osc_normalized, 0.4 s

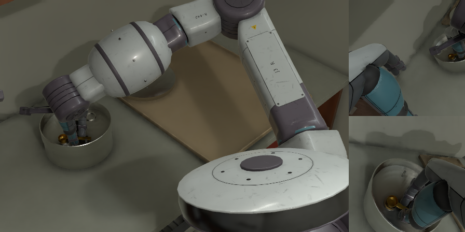R 766 -236 85, 0 0 -100, 52 -85 0, 6, tips 22 45 153, 30 71 154, 6 71 154. L 806 6 264, 0 1 -100, -71 70 0, 119, tips 21 14 152, 30 -130 154, 6 -130 154. Base. Camera 23 497 1047, 38 -64 -66, -86 -51 0

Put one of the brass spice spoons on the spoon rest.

[0.000, 0.000, 0.000, 0.000, 0.000, 0.000, 0.85, -0.001, -0.034, 0.007, 0.001, 0.039, 0.008, 0.000, 0.022, 0.003, 0.000, 0.000, 0.000, 0.000, 0.000, 0.000, -1.00, 0.000, 0.000, 0.000, 0.000, 0.000, 0.000, 0.000, 0.000, 0.000, 0.000, 0.000, 0.000]
